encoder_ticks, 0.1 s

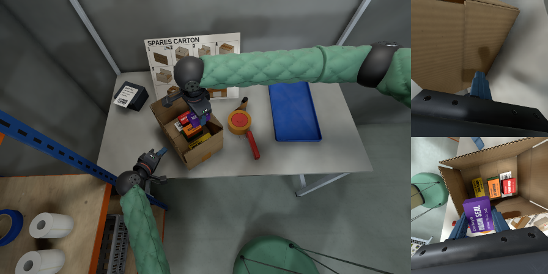R joints 61 24 -74 95 64 -96 153, 765 13 247, 0 0 -100, 100 5 0, 48. L joints 10 17 -9 92 64 -59 16, 796 179 86, 48 -71 -52, -3 58 -81, 0. Torso joints 913. Base. Camera 414 157 845, 40 -19 -90, -52 -85 -6
2746,2321,1210,3132,2774,960,3793,48,2159,2243,1942,3096,2778,1372,2234,0,913,0,0,2048

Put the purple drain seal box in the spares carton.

2736,2314,1206,3121,2760,972,3792,38,2159,2243,1941,3097,2777,1371,2234,0,914,0,0,2048
